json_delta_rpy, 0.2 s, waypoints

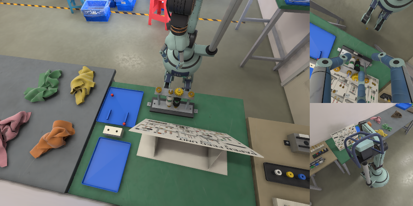R 360 -50 1000, 0 0 -100, 1 100 0, 56, tips 0 -36 147, 31 18 146, -31 18 146. Base. Camera 849 -38 1484, -47 -11 -88, -18 98 -3

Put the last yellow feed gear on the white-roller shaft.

{"arm": {"position": {"x": -1.3, "y": 0.2, "z": 1.6}, "rotation": {"roll": -0.3, "pitch": 0.0, "yaw": 0.0}, "thumb": {"thumb_x": 0.0, "thumb_y": -0.2, "thumb_z": -0.4}, "index": {"index_x": 0.1, "index_y": 0.0, "index_z": -0.1}, "middle": {"middle_x": 0.0, "middle_y": 0.2, "middle_z": -0.1}}, "base": {"forward": -110.6, "left": 1.0, "turn_left": -0.3}}
